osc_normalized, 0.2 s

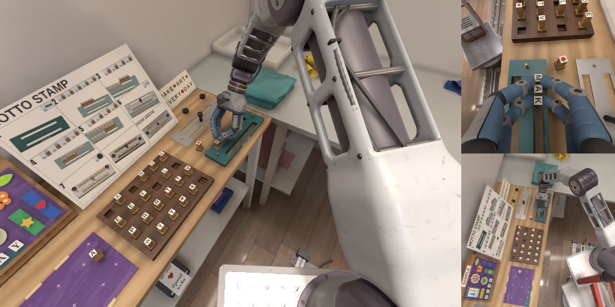R 779 242 33, -49 29 -82, 52 86 -1, 6, tips 18 -11 147, 18 11 146, -18 13 147, -18 -14 147. Base. Head 2 52. Camera 278 193 578, 61 2 -79, 4 -100 0

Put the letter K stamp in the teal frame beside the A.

[0.000, 0.000, -0.003, 0.000, 0.000, 0.000, 0.73, 0.000, -0.035, 0.000, 0.000, 0.033, 0.000, 0.000, 0.037, -0.001, 0.000, -0.031, -0.003, 0.000, 0.000, 0.000, 0.000, 0.000]
